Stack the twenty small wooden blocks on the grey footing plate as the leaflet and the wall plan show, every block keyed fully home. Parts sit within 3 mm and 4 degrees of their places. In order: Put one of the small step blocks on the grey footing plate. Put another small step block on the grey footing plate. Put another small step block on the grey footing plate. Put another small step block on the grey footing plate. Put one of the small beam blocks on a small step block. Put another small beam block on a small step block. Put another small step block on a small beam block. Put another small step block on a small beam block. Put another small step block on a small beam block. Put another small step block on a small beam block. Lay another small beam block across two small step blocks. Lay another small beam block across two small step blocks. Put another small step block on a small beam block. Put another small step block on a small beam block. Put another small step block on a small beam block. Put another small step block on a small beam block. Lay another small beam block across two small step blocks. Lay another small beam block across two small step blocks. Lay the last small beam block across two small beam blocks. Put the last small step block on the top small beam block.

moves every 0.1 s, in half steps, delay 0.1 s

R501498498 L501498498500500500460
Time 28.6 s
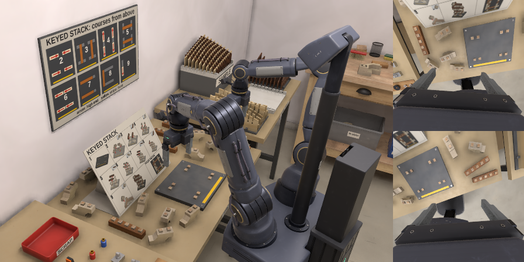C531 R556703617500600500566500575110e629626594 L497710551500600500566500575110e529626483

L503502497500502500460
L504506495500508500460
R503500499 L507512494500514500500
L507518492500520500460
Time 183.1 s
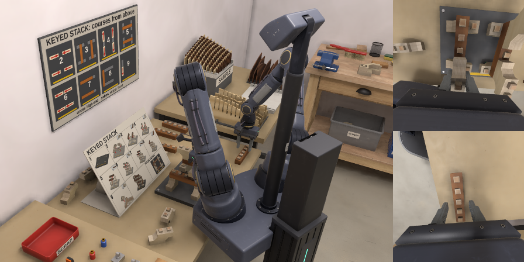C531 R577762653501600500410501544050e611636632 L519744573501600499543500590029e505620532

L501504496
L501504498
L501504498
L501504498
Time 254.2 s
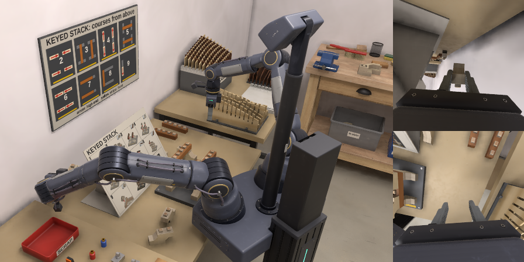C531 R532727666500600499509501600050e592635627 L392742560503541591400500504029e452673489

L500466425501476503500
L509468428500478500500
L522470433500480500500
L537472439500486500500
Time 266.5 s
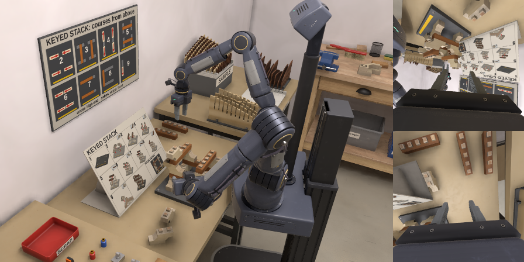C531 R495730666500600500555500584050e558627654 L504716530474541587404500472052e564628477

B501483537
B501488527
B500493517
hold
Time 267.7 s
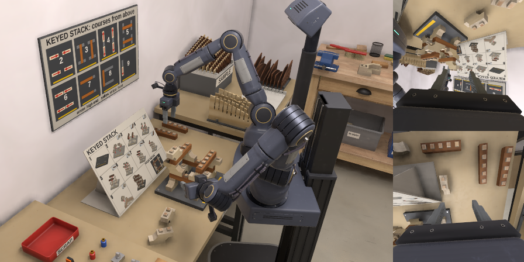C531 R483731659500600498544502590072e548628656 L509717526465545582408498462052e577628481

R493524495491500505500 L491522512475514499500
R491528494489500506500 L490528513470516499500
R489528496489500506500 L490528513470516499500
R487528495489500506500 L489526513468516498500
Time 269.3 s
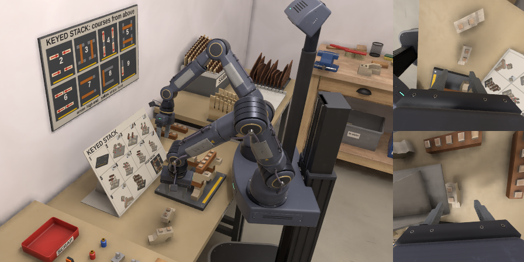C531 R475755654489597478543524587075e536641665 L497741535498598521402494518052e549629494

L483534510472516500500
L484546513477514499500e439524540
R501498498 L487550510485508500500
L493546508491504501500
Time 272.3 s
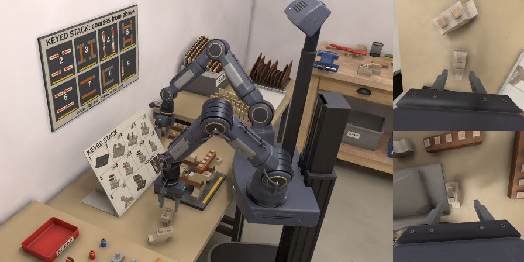C531 R475756654489597478543524587075e535641665 L491762539500600500404500530052e527639509

L503510499
L502510501
L500510500
L501510498
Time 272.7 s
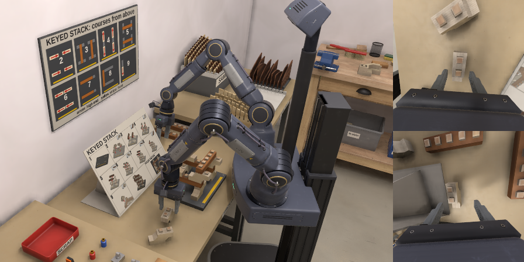C531 R475756654489597478543524587075e535641665 L491764539500600500404500530052e525641510

L501510498
L503510499
L503510499
L502510501
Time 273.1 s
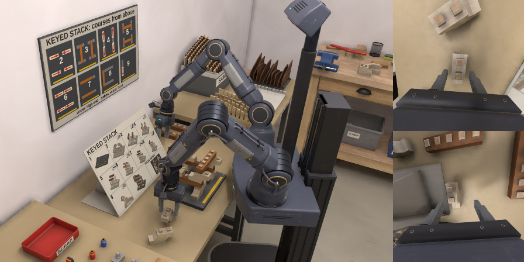C531 R475756654489597478543524587075e535641665 L491767539500600500404500530052e524642510

L502510501
L501510498e491512496
L501510498
L503508499
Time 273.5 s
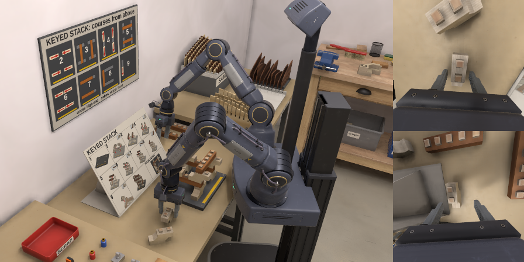C531 R475756654489597478543524587075e535641665 L491769539500600500404500530052e522644510

hold
hold
L503500499
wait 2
L502498501500500500460
L502498501500500500460
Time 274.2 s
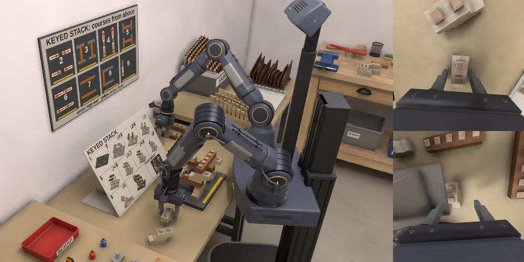C531 R475756654489597478543524587075e535641665 L491770539500600500404500530052e521645511

L500500500500500500460
L501500498500500500460
L503498499500500500465
L503498499
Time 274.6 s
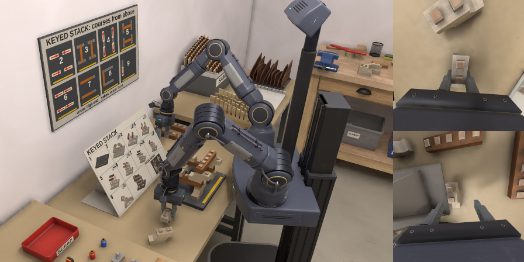C531 R475756654489597478543524587075e535641665 L491770539500600500405500530029e521645511

hold
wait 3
L503486499
L504472500
L507456498
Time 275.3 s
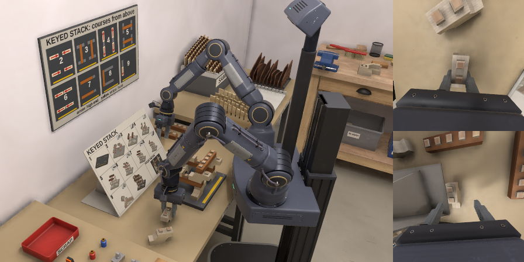C531 R475756654489597478543524587075e535641665 L491768539500600500404500530029e522644510

L507442498
L511428500
L516420504500502500500
L522416511500504500500
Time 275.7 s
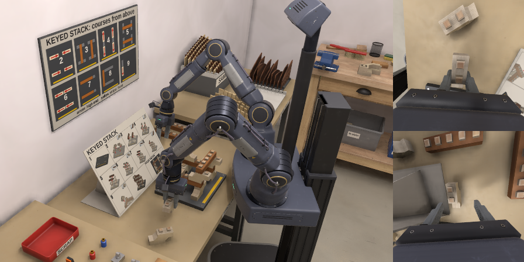C531 R475756654489597478543524587075e535641665 L493755539500600500405500530029e530637508

L529418518500506500500e555464487
L533422526500508500500
L534426528499508497500
L536428534499510497500
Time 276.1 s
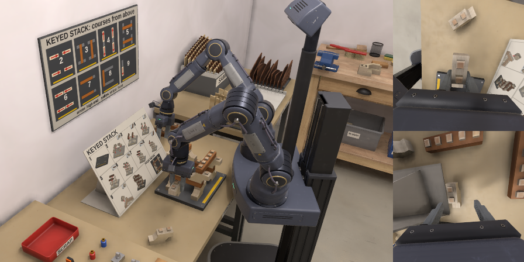C531 R475756654489597478543524587075e535641665 L499737544500600500406499535029e543628505

L539430537500510500500
L543438543500510500500
L546450553500508500500
L549466567
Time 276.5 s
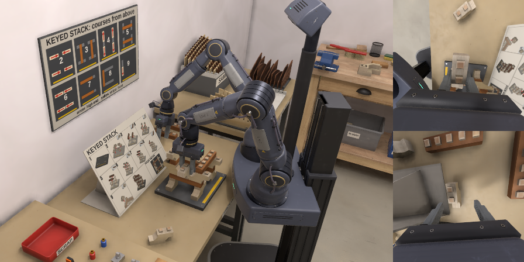C531 R475756654489597478543524587075e535641665 L508723553500600500409500541029e554622506

L549484573501502498500
L545494571
L539500565
L530512550
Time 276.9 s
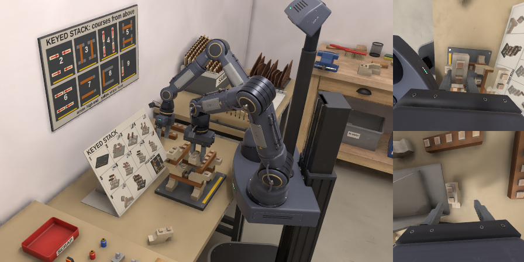C531 R475756654489597478543524587075e535641665 L518720568500600500410501543029e554621511

L521522534
L510524517
L505518504
R503498499
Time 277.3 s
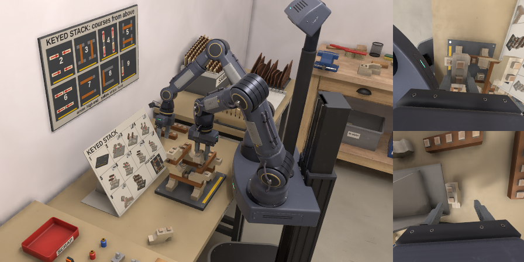C531 R475756654489597478543524587075e535641665 L521724575500600500410500543029e550621516

hold
hold
hold
L501502498499500502500
L503504497
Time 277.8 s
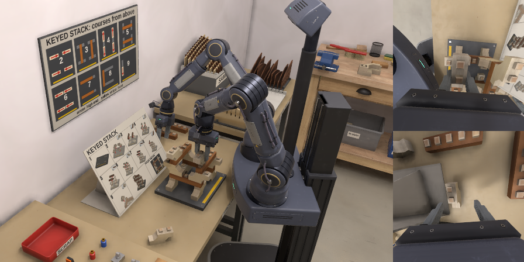C531 R475756654489597478543524587075e535641665 L521725575500600500410500543029e550622517

L503506497
L503504499
L503504499
L501504498
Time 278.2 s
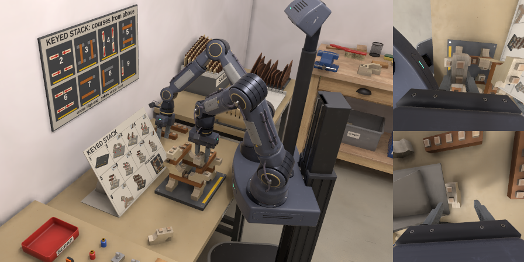C531 R475756654489597478543524587075e535641665 L521726574500600500410500543029e549622517

L501504498
L503504499
L503504499
L503504499
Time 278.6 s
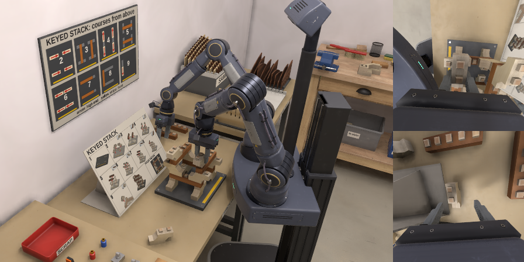C531 R475756654489597478543524587075e535641665 L521728574500600500410500543029e549622518

L501506498
L501498498
hold
hold
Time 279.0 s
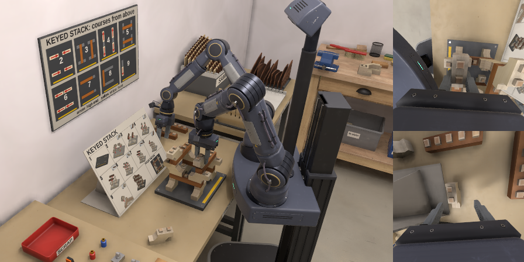C531 R475756654489597478543524587075e535641665 L521728574500600500410500543029e548622518

hold
hold
L503500499
hold
L503500499
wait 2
L503500499
L503502499
L503504499501500498500
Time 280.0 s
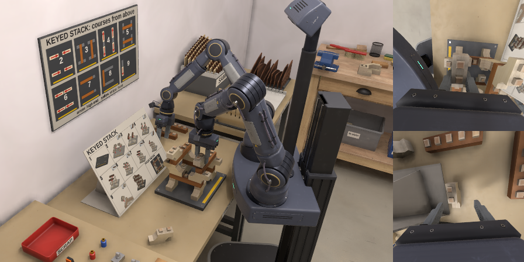C531 R475756654489597478543524587075e535641665 L521728574500600500410500543029e548622518

L501504498
L501504498
L503504499
L503504499
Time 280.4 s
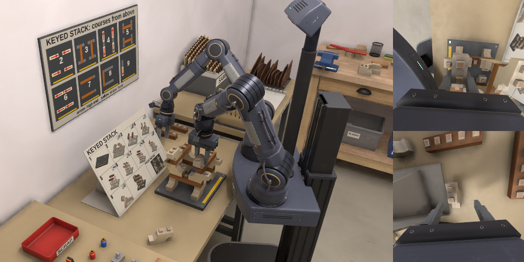C531 R475756654489597478543524587075e535641665 L521729574501600500410501543029e547622518

L503502499
L503498499
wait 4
L501500498
L503502499
hold
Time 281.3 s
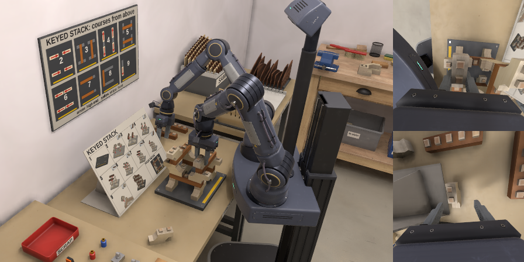C531 R475756654489597478543524587075e535641665 L521730574501600500410501543029e547623519

hold
L503498499
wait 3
L501500498500500500523
hold
hold
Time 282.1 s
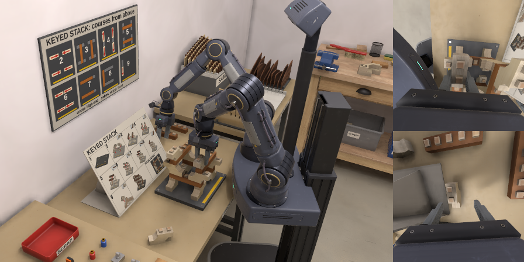C531 R475756654489597478543524587075e535641665 L521730575501600500410501543029e547623519

hold
hold
hold
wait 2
L503494499
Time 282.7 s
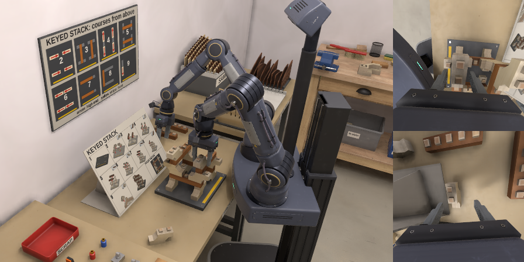C531 R475756654489597478543524587075e535641665 L521730574501600500410501543052e547623519

L503484499
L503470497
L502454494
L494444483500504500500
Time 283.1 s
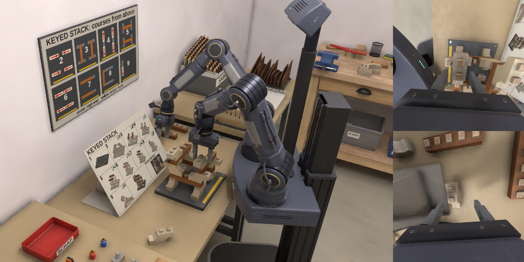C531 R475756654489597478543524587075e535641665 L522725574501600500410501543052e549622517

L482444463500510500500
L471458443500516500500
L464474428500520500500
L463490421500522500500
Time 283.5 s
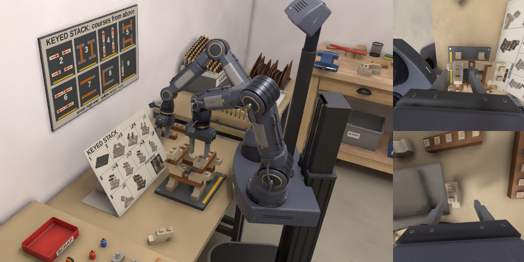C531 R475756654489597478543524587075e535641665 L516715565501600500414500551052e557620510

L461502420500522500500
L459512419500524500500
L459524424500526500500
L460536428499526502500
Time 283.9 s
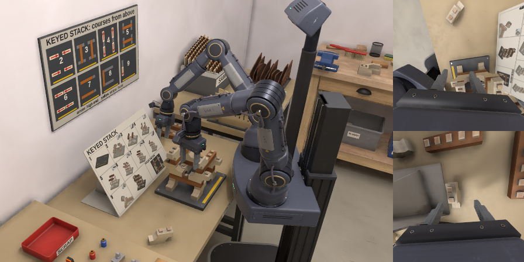C531 R475756654489597478543524587075e535641665 L507716548501600501424500565052e560620504

L462546433499526502500
L465550437499526502500
L464552439499526502500
L466552439500526500500
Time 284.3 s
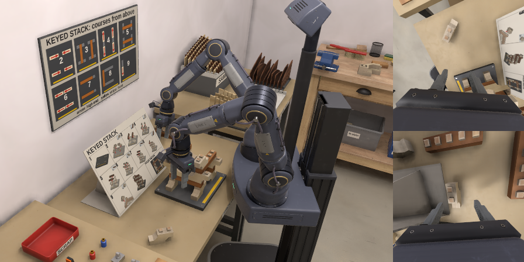C531 R475756654489597478543524587075e535641665 L499727533501600500439500579052e555623501

L468552440500526500500e458530475
L465552441499526502500
L465554441499524502500
L467554442499524502500
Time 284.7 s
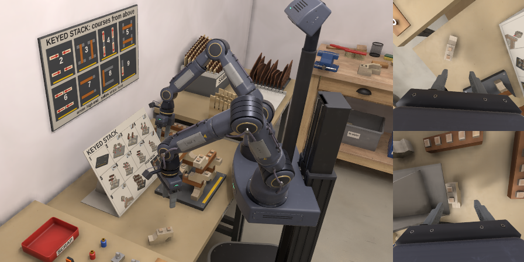C531 R475756654489597478543524587075e535641665 L490739520501600500456500590052e547629495

L471552448499522502500
L479550460499518502500
L487548473500512500500
L494540487
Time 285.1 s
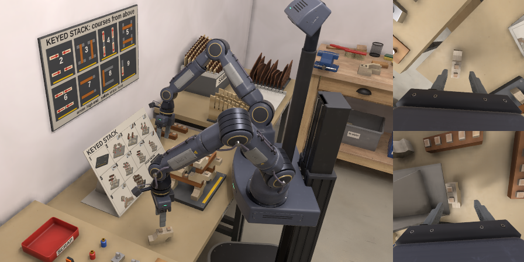C531 R475756654489597478543524587075e535641665 L485751510500600500470500595052e539637491

L498528493
L501514498499500502500
L502504501
hold
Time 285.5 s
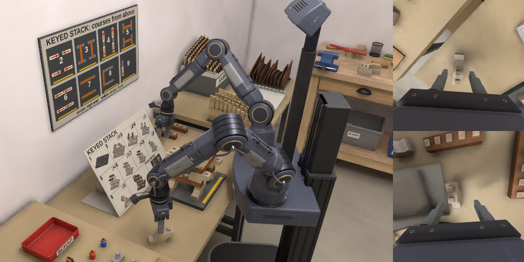C531 R475756654489597478543524587075e535641665 L484756509500600500471500596052e535641490

hold
hold
hold
L500498500
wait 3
R501500498
R501504498
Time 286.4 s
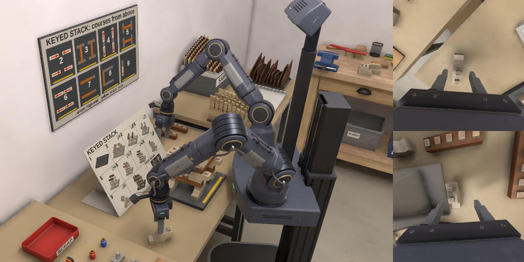C531 R475756654489597478543524587075e535641665 L484756509500600500471500596052e535641490

R501508498
R503510499
R503510499
R501510498
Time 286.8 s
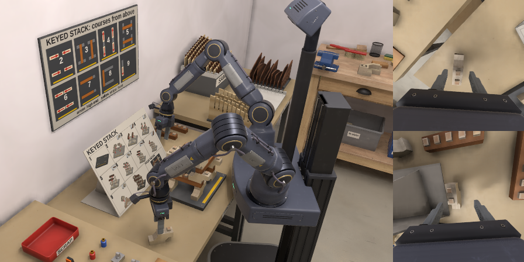C531 R475758654489597478543524587075e534642665 L484756509500600500471500596052e535641490

R501508498
R501508498
R501510498
R501510498
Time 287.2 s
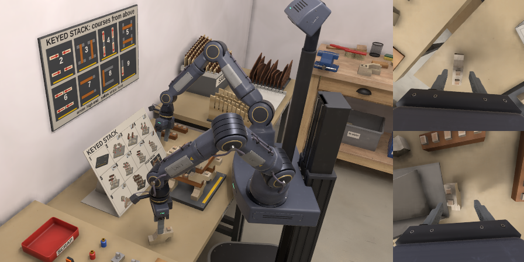C531 R475760653489597478543524587075e533643665 L484756509500600500471500596052e535641490

R501510498
R501510498
R501510498
R501510498
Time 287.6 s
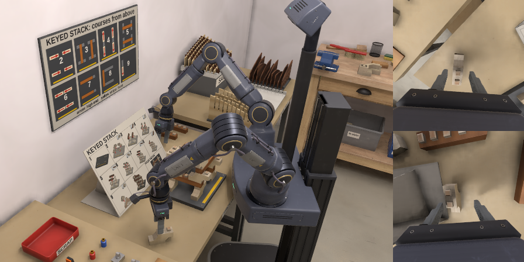C531 R475763653489597478543524587075e531645665 L484756509500600500471500596052e535641490

R501510498
R501510498
R501510498
R499510497
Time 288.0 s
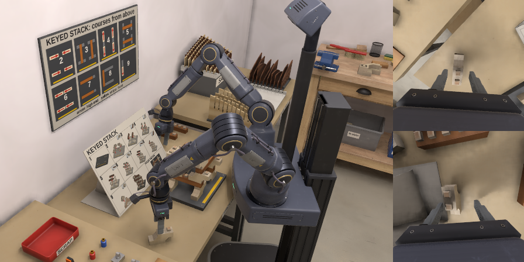C531 R475765652489597478543524587075e530646665 L484756509500600500471500596052e535641490

R499510497
R501508498
R501508498
R501508496
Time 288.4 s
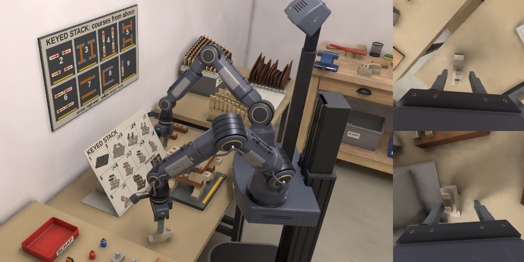C531 R474768652489597478543524587075e528648666 L484756509500600500471500596052e535641490

R501508496
R501506498
hold
R503500499
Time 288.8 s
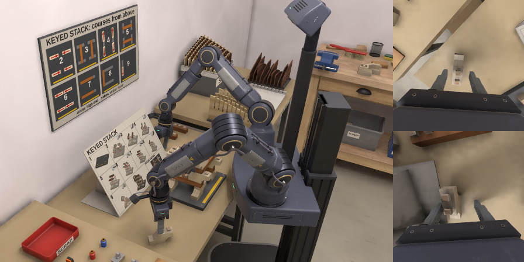C531 R474769651489597478543524587075e527649665 L484756509500600500471500596052e535641490

hold
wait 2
R502498501500498500460
R502498501500498500460
R500498500500500500460
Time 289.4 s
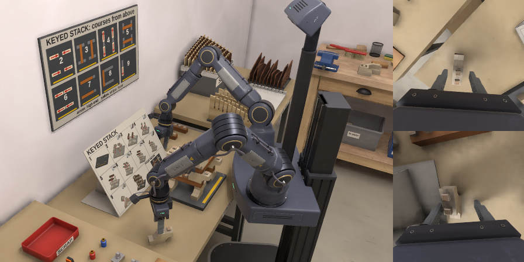C531 R474770651489597478542524587075e527649665 L484756509500600500471500596052e535641490

hold
R502500501500500500460
R502500501500500500460
R503500499500500500464
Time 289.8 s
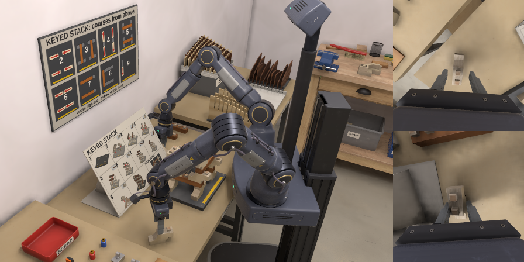C531 R474770651489597478542524587036e527650665 L484756509500600500471500596052e535641490

hold
hold
hold
R506488502
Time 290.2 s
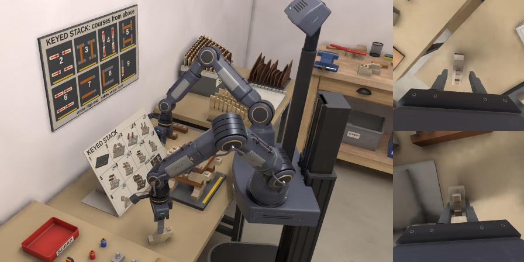C531 R474770651489597478542524587029e527649665 L484756509500600500471500596052e535641490

R510474506
R515458512
R519448516
R528434515500494500500
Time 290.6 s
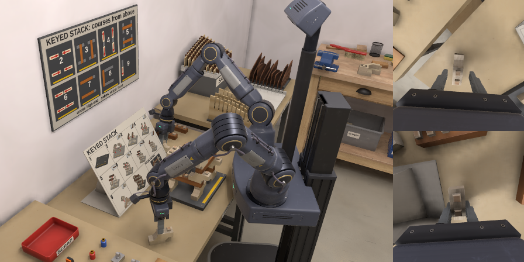C531 R476763653489597478542524587029e530646666 L484756509500600500471500596052e535641490

R538424508502488501500
R548430493504480501500
R553440480504472501500
R553450474506468502500
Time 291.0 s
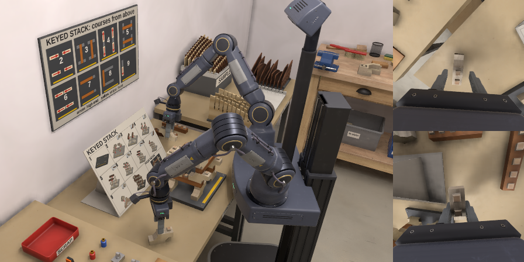C531 R485748653491597479532523592029e542635665 L484756509500600500471500596052e535641490

R554456472506466500500
R553458469506468500500
R552458467504468501500
R552458467504468501500
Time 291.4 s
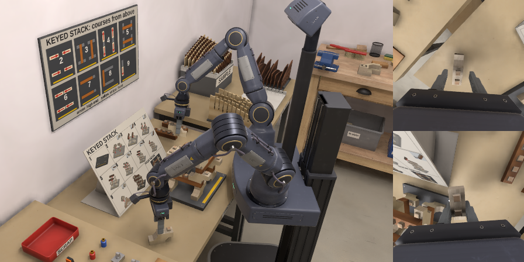C531 R496739647494598482507519598029e554627662 L484756509500600500471500596052e535641490

R556456468506468500500
R556456468506468500500
R557456469504466501500
R556460468504468501500
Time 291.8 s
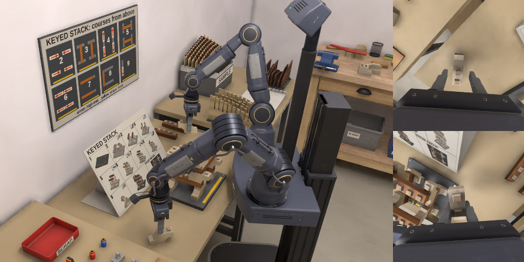C531 R508729640497599485483515597029e567621660 L484756509500600500471500596052e535641490

R556460466506468502500
R553460465506468502500
R547464463504468500500
R538474457504468500500
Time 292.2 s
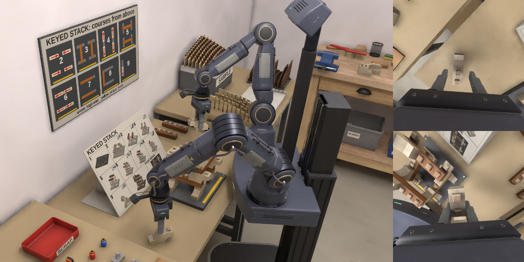C531 R520721632499599488459510591029e581618658 L484756509500600500471500596052e535641490

R531484450506466502500
R522494444506468502500
R516498438504468501500
R513500434504468501500
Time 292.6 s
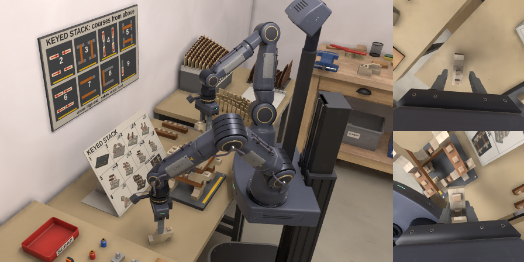C531 R525718621500600493438506578029e584618658 L484756509500600500471500596052e535641490

R514500432504468501500
R514502432504468501500
R513502434506468502500
R512504436506468502500
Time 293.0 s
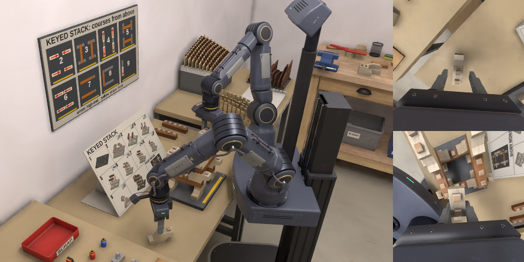C531 R528718606501600497420502561029e576618656 L484756509500600500471500596052e535641490

R512506442504472501500
R508518458502480501500
R506528474499488502500
R505526487499492502500
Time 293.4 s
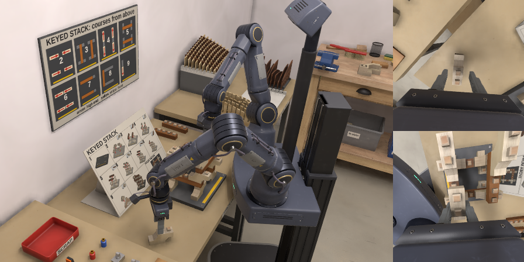C531 R529722595500600500411500545029e565619650 L484756509500600500471500596052e535641490

R504518495
R502508501500500500500
hold
hold
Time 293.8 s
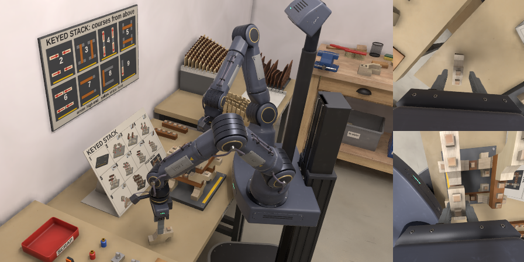C531 R530725594500600500410500543029e561619648 L484756509500600500471500596052e535641490

hold
hold
hold
R503500503
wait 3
R504500500
R506504500498500499500
